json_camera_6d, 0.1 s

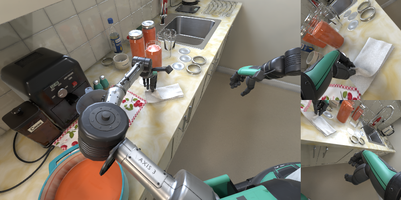R 376 -46 624, 8 66 75, -38 -68 63, 36, tips 15 21 124, 21 72 125, 4 72 125, -13 73 122, -27 75 109. L 14 -60 759, 4 74 67, -22 66 -72, 0, tips 15 -37 125, 21 -53 126, 4 -51 126, -13 -47 121, -27 -49 110. Camera 576, -7 -65 -76
{"right": {"position": [0.376, -0.046, 0.624], "rotation": [-0.921, 0.335, -0.197, -0.380, -0.676, 0.631], "gripper": 0.036, "thumb": [0.015, 0.021, 0.124], "index": [0.021, 0.072, 0.125], "middle": [0.004, 0.072, 0.125], "ring": [-0.013, 0.073, 0.122], "little": [-0.027, 0.075, 0.109]}, "left": {"position": [0.014, -0.060, 0.759], "rotation": [0.976, 0.117, -0.186, -0.216, 0.661, -0.718], "gripper": 0.000, "thumb": [0.015, -0.037, 0.125], "index": [0.021, -0.053, 0.126], "middle": [0.004, -0.051, 0.126], "ring": [-0.013, -0.047, 0.121], "little": [-0.027, -0.049, 0.110]}}

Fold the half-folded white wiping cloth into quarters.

{"right": {"position": [0.376, -0.046, 0.624], "rotation": [-0.921, 0.336, -0.197, -0.382, -0.677, 0.629], "gripper": 0.036, "thumb": [0.015, 0.021, 0.124], "index": [0.021, 0.073, 0.125], "middle": [0.004, 0.073, 0.125], "ring": [-0.012, 0.073, 0.121], "little": [-0.028, 0.074, 0.109]}, "left": {"position": [0.016, -0.059, 0.762], "rotation": [0.976, 0.115, -0.188, -0.214, 0.696, -0.686], "gripper": 0.000, "thumb": [0.017, -0.056, 0.118], "index": [0.020, -0.040, 0.121], "middle": [0.004, -0.045, 0.123], "ring": [-0.013, -0.046, 0.122], "little": [-0.027, -0.050, 0.110]}}
